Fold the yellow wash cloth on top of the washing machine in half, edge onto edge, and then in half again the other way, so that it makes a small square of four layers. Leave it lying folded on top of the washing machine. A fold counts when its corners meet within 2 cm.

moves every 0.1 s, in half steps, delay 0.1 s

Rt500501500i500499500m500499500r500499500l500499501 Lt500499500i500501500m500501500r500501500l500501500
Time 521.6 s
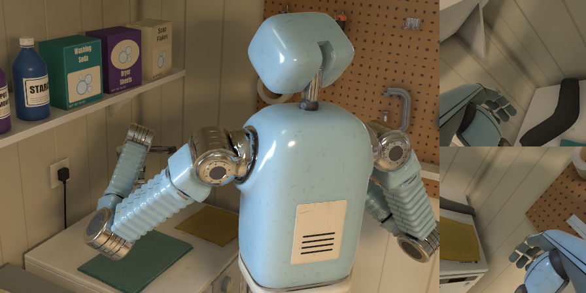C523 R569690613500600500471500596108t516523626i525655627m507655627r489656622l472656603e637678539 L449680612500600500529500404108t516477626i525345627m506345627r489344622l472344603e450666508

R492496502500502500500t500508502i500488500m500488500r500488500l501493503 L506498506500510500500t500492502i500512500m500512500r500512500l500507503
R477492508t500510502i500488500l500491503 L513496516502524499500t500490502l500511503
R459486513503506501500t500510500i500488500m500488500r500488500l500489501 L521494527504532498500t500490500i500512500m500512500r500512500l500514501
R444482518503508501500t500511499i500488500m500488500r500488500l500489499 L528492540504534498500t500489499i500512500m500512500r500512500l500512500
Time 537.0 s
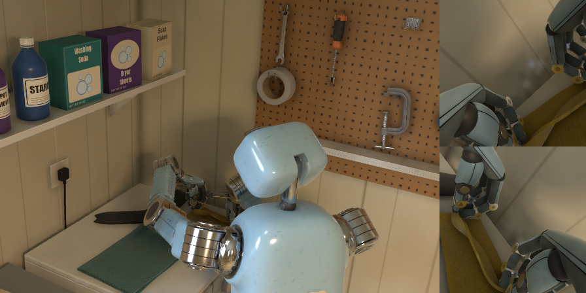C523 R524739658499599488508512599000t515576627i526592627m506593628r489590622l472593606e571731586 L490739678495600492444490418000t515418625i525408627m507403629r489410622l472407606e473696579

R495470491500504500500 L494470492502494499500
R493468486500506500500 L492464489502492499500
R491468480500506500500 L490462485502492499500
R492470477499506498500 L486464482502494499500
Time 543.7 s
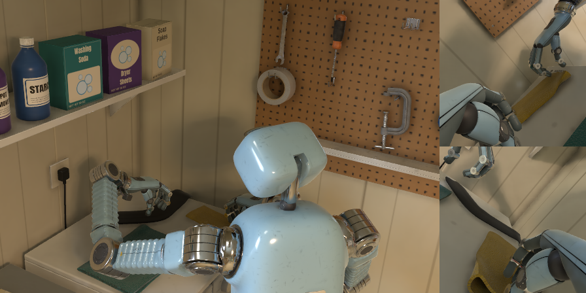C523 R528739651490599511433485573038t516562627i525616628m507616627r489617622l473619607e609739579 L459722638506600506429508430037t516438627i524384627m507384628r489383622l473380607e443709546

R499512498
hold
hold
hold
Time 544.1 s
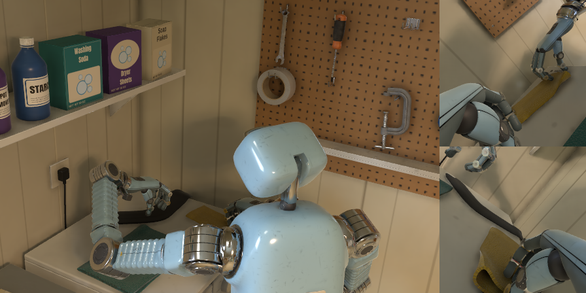C523 R528742651489599512434484573038t516562627i525616628m507616627r489617622l473619607e609740577 L459722638506600506429508430037t516438627i524384627m507384628r489383622l473380607e443709546

hold
R500502500
R500504500
R500506500
R500506500
R500506500
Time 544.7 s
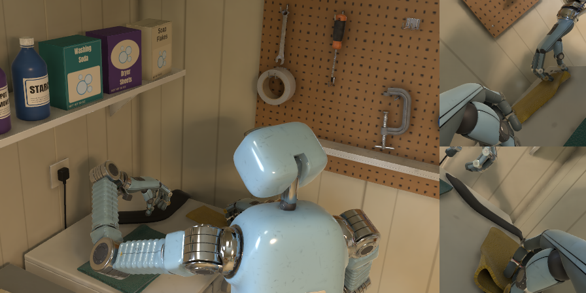C523 R528743651489599512434484573038t516562627i525616628m507616627r489617622l473619607e609740577 L459722638506600506429508430037t516438627i524384627m507384628r489383622l473380607e443709546

R500506500
Rt500500499
R500508500
Ri500500499
R500506500t499499500
Rt499498500
hold
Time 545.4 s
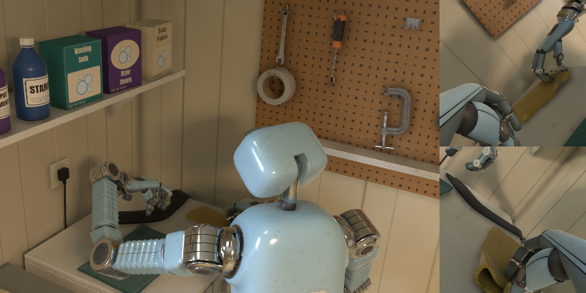C523 R528743651489599512434483573037t516563627i525616627m507616627r489617622l473619607e609740576 L459722638506600506429508430037t516438627i524384627m507384628r489383622l473380607e443709546

Rt500498500i500501501
hold
Rt500504499i500495501m500495500r500495500l500496500
Rt500505499
Ri500495500m500495500r500495500l500496500
R502506499500500500500t500504502i500495500m500495500r500495500l500496500
Rt500504500i500495500m500495500r500495500l500496500
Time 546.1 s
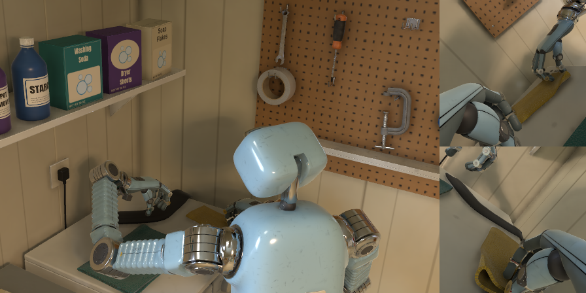C523 R528743651489599512434483573029t516568626i525613627m507612627r489613623l473615607e609740576 L459722638506600506429508430037t516438627i524384627m507384628r489383622l473380607e443709546

R502506499500500500500t500506499i500495500m500495500r500495500l500496500
R502510499501500502500i500495500m500495500r500495500l500495500
Ri500495500m500495500r500495500l500495500
R502506499500500500500t500499501i500499500m500495500r500495500l500495500
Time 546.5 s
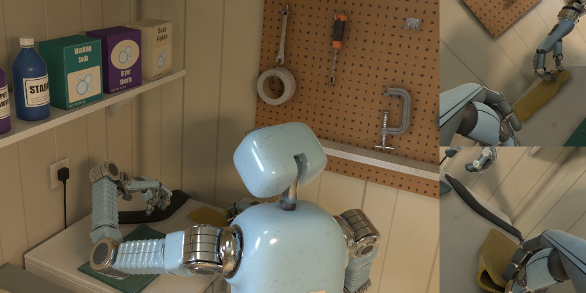C523 R528743651487598513434481573021t516571626i525609627m507608627r489606623l472610607e609741576 L459722638506600506429508430037t516438627i524384627m507384628r489383622l473380607e443709546

R500508500m500495500r500495500l500495500
R502508499500500500500t500498501m500495500r500495500l500495500
R502512499500500500500m500495500r500495500l500495500
R501512502m500495500r500495500l500495500
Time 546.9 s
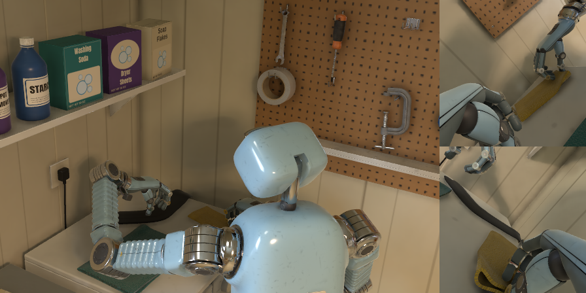C523 R528742651487598514434480573019t516570628i525608627m507603627r489600623l472604607e610741575 L459722638506600506429509430037t516438627i524384627m507384628r489383622l473380607e443709547

R501510502501500502500m500495500r500495500l500495500
Rm500495500r500495500l500495500
R502508499503500501500m500495500r500495500l500495500
Rm500494500l500495500
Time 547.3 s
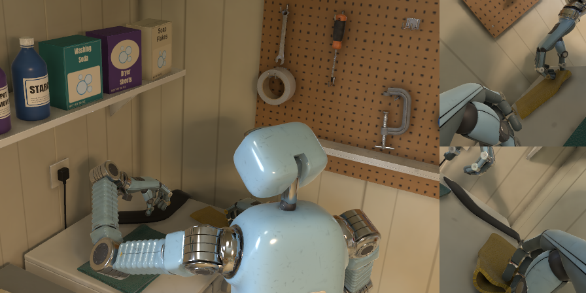C523 R528742651486598515434480572018t516569627i525608627m507598627r489594623l472597607e610741575 L459722638506600506429509430037t516438627i524384627m507384628r489383622l473380607e443709546

Rm499494500
Rt500506500i499498500m499498499r500505500l500505500
R502508499t501512498i499496500m499498499
Rt501515496i499494499m500497498
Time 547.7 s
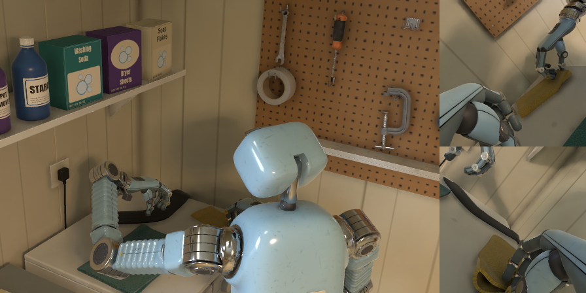C523 R528742651485598516434478572016t516569628i525608627m506596628r489592623l472594607e610741574 L459722638506600506429509430037t516438627i524384627m507384628r489383622l473380607e443709546

hold
hold
hold
R498492501496500497500
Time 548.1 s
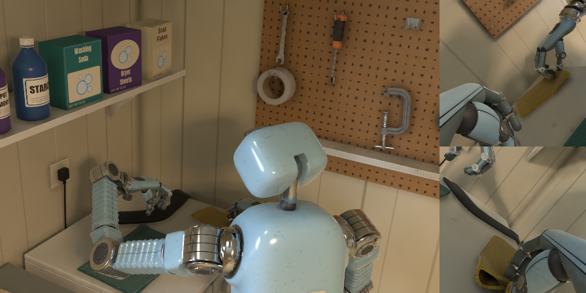C523 R528742651485598516434478572008t516578626i524605627m507598628r489596623l472599607e610741574 L459722638506600506429508430037t516438627i524384627m507384628r489383622l473380607e443709547

R497482504493500495500
R493472508492500493500
R488462511492500493500
R484464513494500492500
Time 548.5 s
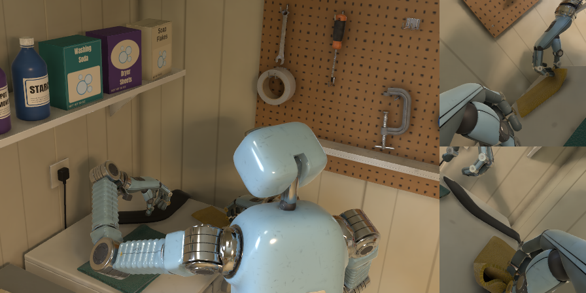C523 R527739652489599512434483573005t516579626i524603627m507598628r489596623l472599607e608739579 L459722638506600506429508430037t516438627i524384627m507384628r489383622l473380607e443709547

R486472512494500494500
R492484506
hold
hold
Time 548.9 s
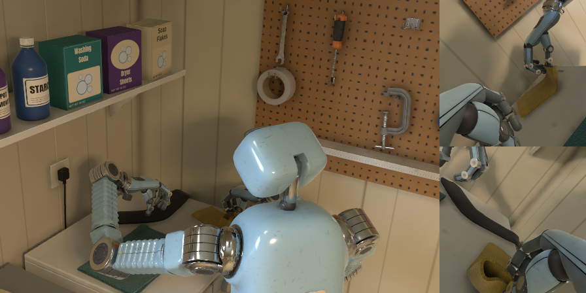C523 R525733654493599508433489574005t516579626i524603626m507598628r489596623l472599607e604734587 L459722638506600506429508430037t516438627i524384627m507384628r489383622l473380607e443709546

hold
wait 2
R490488512496498497500
R477476526494496494500
R467474536494496492500
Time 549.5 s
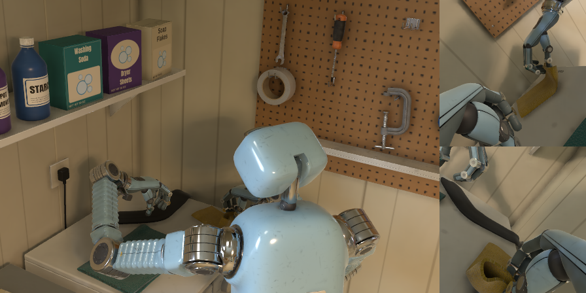C523 R524732655493600507433490573005t516579626i524603626m507598628r489596623l472599607e603732589 L459722638506600506429508430037t516438627i524384627m507384628r489383622l473380607e443709547

R462476540494498492500
R459482542492496493500
R458494545492496493500
R459506547494498494500
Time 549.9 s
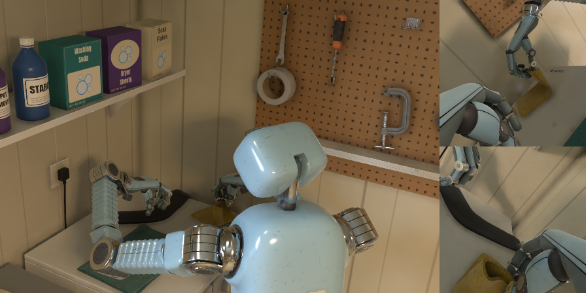C523 R516727663499600500430499571005t516579626i524603626m507598628r489596623l472599607e593722599 L459722638506600506429508430037t516438627i524384627m507384628r489383622l473380607e443709546

R458514545494496494500
R462522543494496494500
R464528539494498494500
R469532532496498493500
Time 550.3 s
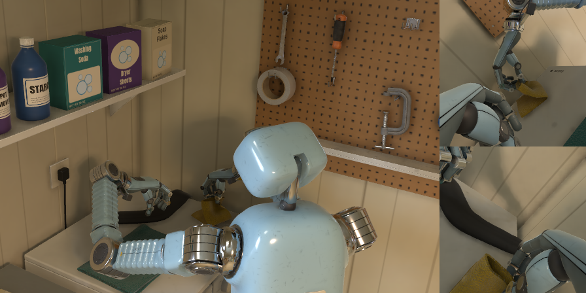C523 R507730673505600494428508569005t516579626i524603626m507598627r489596623l472599607e583712605 L459722638506600506429508430037t516438627i524384627m507384628r489383622l473380607e443709546

R475530525497498495500
R485522519498498496500
R490514512
R497508506500500500500
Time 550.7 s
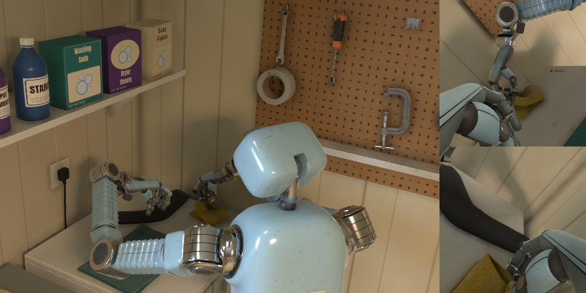C523 R502736679510599490427514567005t516579626i524603626m507598628r489596623l472599607e574705607 L459722638506600506429508430037t516438627i524384627m507384628r489383622l473380607e443709546

R499504503
hold
hold
hold
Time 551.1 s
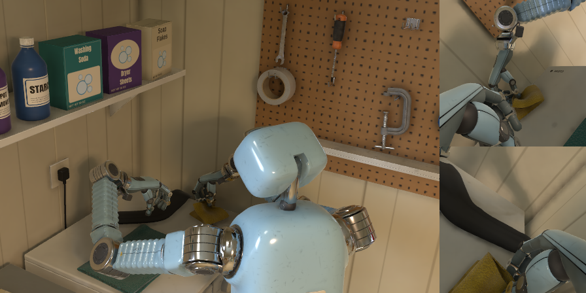C523 R501737680510599490427514567005t516579626i524603627m507598628r489596623l472599607e573704607 L459722638506600506429508430037t516438627i524384627m507384628r489383622l473380607e443709546

R498498501
R496498502t500501500i500501500m500499499r500504500l500504500
R496498502t500494501i500505500m500508499r500511500l500511500
R497498504t500489501i501508501m500513500r500515500l500513500
R497496504t500492501i501508501m499513500l501512499
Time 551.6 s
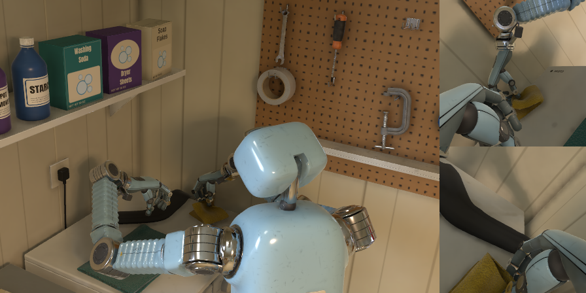C523 R500737680510599490427514567008t516578626i524605627m507600628r489601623l472603607e573704607 L459722638506600506429508430037t516438627i524384627m507384628r489383622l473380607e443709546

R496496502t500491501i500504501r500507500
R495496503t500497501i500501500m500503500
Rt500498500l500501500
R498498501t500499499
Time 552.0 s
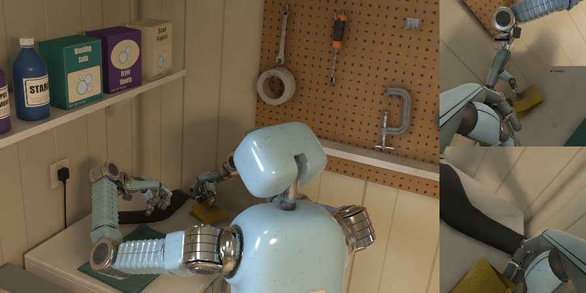C523 R499736681510599490427514567029t516567628i525612628m506612627r489613623l473615606e572702607 L459722638506600506429508430037t516438627i524384627m507384628r489383622l473380607e443709546

Rt501503498
Rt500500499
Rt500500499
hold
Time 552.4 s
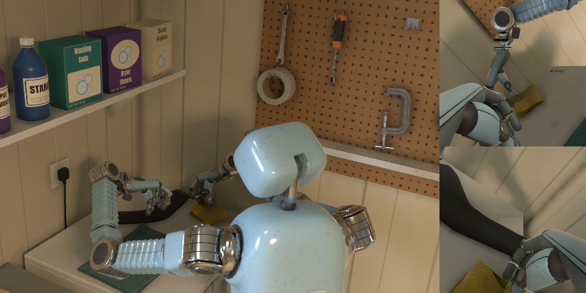C523 R499736681510599490427514567029t516566627i525612628m507612628r489613623l473615606e571702607 L459722638506600506429508430037t516438627i524384627m507384628r489383622l473380607e443709546

R499498498
R490494494
R477488487
R467488484
R463492481
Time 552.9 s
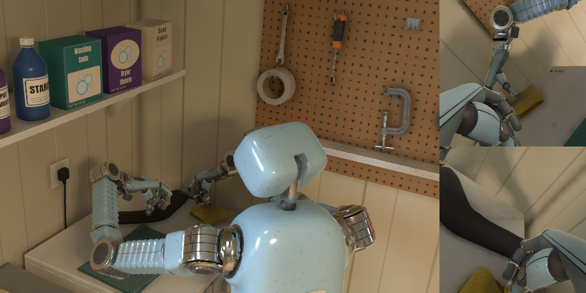C523 R497735680510599490427514567030t516566626i525612628m507612628r489613623l473615606e570701607 L459722638506600506429508430037t516438627i524384627m507384628r489383622l473380607e443709546

R468506483
R478518489
R490522494
R499520498
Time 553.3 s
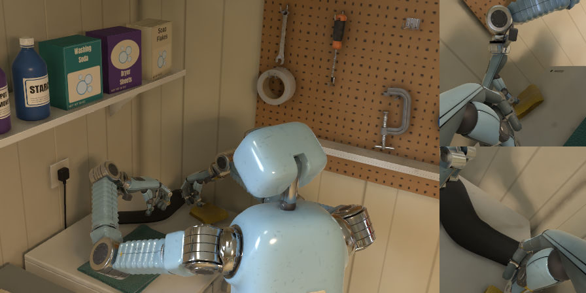C523 R489736677510599490427514567030t516566626i525612628m507612628r489613623l473615606e565701606 L459722638506600506429508430037t516438627i524384627m507384628r489383622l473380607e443709546

R505512504
R506504508
R508500511
R510498511
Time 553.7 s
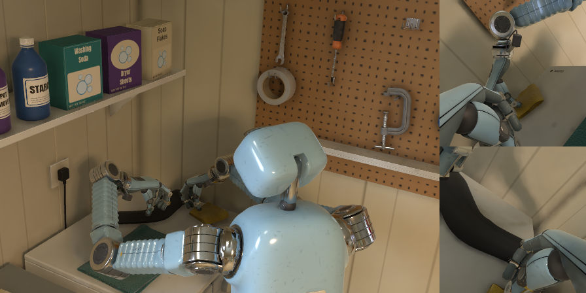C523 R490739678510599490427514567030t516566626i525612628m507612628r489613623l473615606e565701605 L459722638506600506429508430037t516438627i524384627m507384628r489383622l473380607e443709546

R509498509
R506500508
hold
R501498502
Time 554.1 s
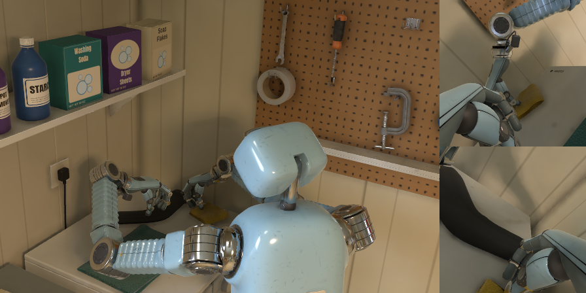C523 R492739680510599490427514567030t516566626i525612628m507612628r489613623l473615606e565700606 L459722638506600506429508430037t516438627i524384627m507384628r489383622l473380607e443709546

hold
hold
R504482495505500504500
R513464491509500509500
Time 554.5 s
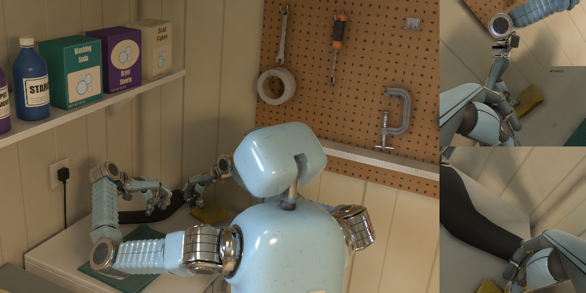C523 R492739680510599490427514567030t516566626i525612628m507612628r489613623l473615606e565700606 L459722638506600506429508430037t516438627i524384627m507384628r489383622l473380607e443709546

R535462484512500514500
R556470477516500517500
R566482472517500518500
R570490470515500519500
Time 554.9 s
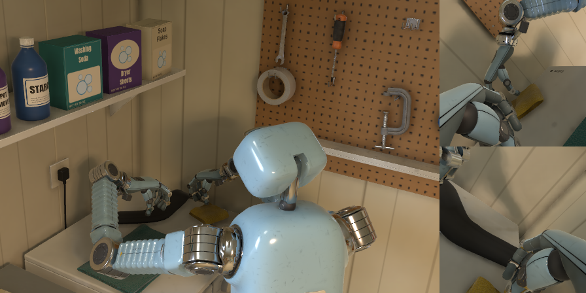C523 R498731677500600501426500568030t516566626i525612628m507612628r489613623l473615606e577711604 L459722638506600506429509430037t516438627i524384627m507384628r489383622l473380607e443709546

R570496470514500518500
R566502472516500517500
R551518477515498515500
R534532487512498514500
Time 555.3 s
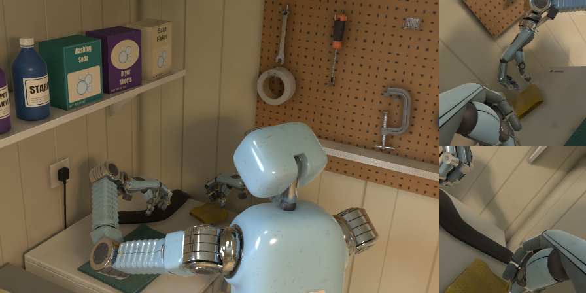C523 R512730671486598514428481567030t516566626i525612628m507612628r489613623l473615606e595727595 L459722638506600506429509430037t516438627i524384627m507384628r489383622l473380607e443709547

R515534494508500511500
R504526500506500506500
R495514503
R489504506
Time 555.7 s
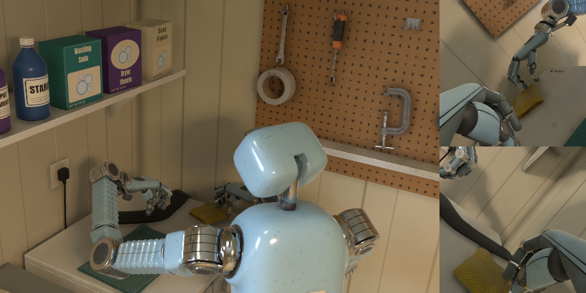C523 R517736670478595521430470564030t516566626i525612628m507612628r489613623l473615606e601734587 L459722638506600506429508430037t516438627i524384627m507384628r489383622l473380607e443709546

R489498508
R489496508
R488496507
R489498506
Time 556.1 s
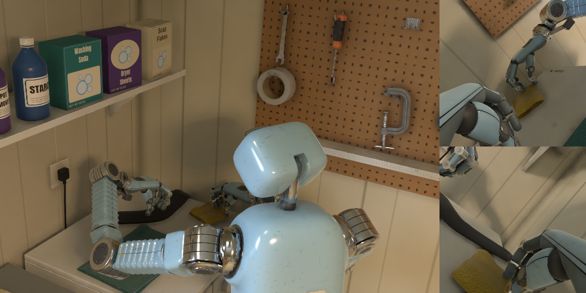C523 R514737672478595521429470564030t516566626i525612628m507612628r489613623l473615606e599733589 L459722638506600506429508430037t516438627i524384627m507384628r489383622l473380607e443709546

R489498506501500502500
R489496506
R493498504
hold
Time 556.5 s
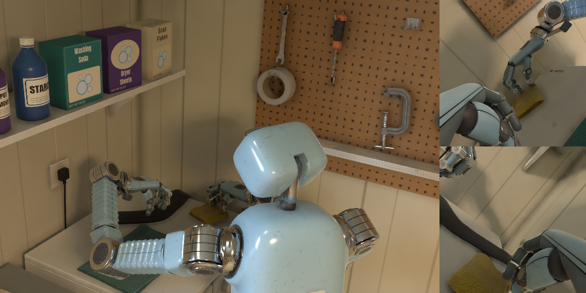C523 R511736673477595521430469564030t516566626i525612628m507612628r489613623l473615606e596732590 L459722638506600506429508430037t516438627i524384627m507384628r489383622l473380607e443709546

hold
hold
hold
R511496492502500504500
R524492485506500506500
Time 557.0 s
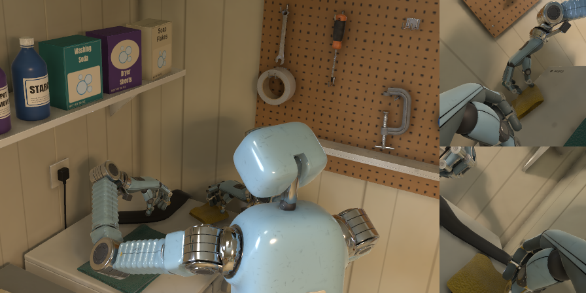C523 R511736673477595521430469564030t516566626i525612628m507612628r489613623l473615606e596732590 L459722638506600506429508430037t516438627i524384627m507384628r489383622l473380607e443709547

R529494482506502508500
R529498482506502508500
R520510487506500506500
R510518493506500506500
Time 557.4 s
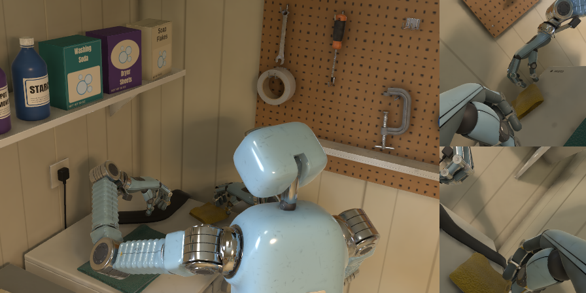C523 R517735670472592526433461563030t516566626i525612628m507612628r489613623l473615606e602736585 L459722638506600506429509430037t516438627i524384627m507384628r489383622l473380607e443709547

R503518496
R499514498502500504500
R496506502
R494502506
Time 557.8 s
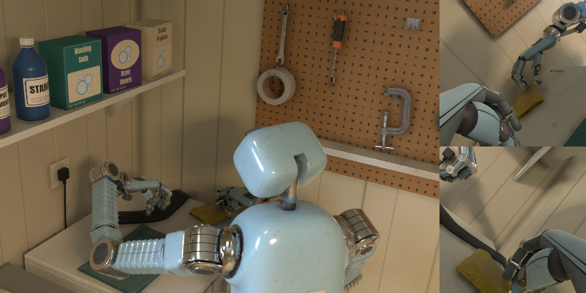C523 R517739669469591529434458562030t516566626i525612628m507612628r489613623l473615606e604738581 L459722638506600506429508430037t516438627i524384627m507384628r489383622l473380607e443709546

R490500507
R489498508
R487496509
R487496509
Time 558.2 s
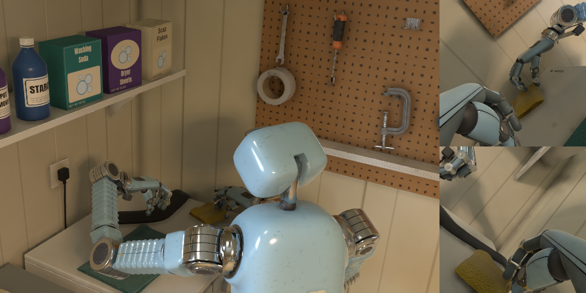C523 R515739671469591528434458562030t516566626i525612628m507612628r489613623l473615606e602738582 L459722638506600506429508430037t516438627i524384627m507384628r489383622l473380607e443709546

R489496506
R493494504
hold
hold
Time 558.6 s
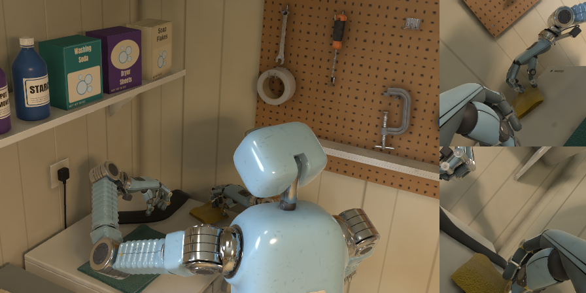C523 R513738672469591528434458562030t516566626i525612628m507612628r489613623l473615606e599737584 L459722638506600506429508430037t516438627i524384627m507384628r489383622l473380607e443709546

hold
R500498500
R500496500499500498500
R500486500494500494500
R504474503492498489500
R514472509487498484500
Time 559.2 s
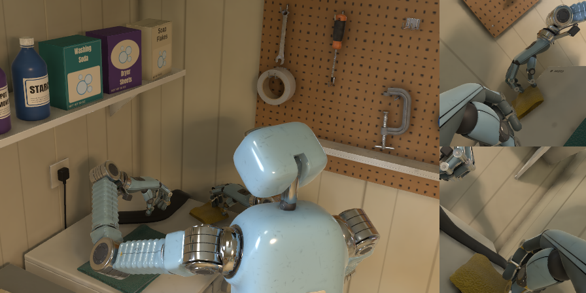C523 R513737672471592527433460563030t516566626i525612628m507612628r489613623l473615606e599736585 L459722638506600506429508430037t516438627i524384627m507384628r489383622l473380607e443709546

R524476512483500482500
R526484511484500483500
R520490508490498489500
R511494503495500496500
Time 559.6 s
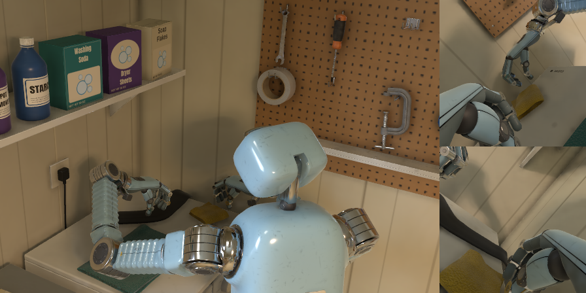C523 R518732674483597516428476566030t516566626i525612628m507612628r489613623l473615606e600728594 L459722638506600506429508430037t516438627i524384627m507384628r489383622l473380607e443709546

R503498501499500498500
R500500500
hold
R500500500500502500500t500494501i500506500m500505500r500505500l500506500
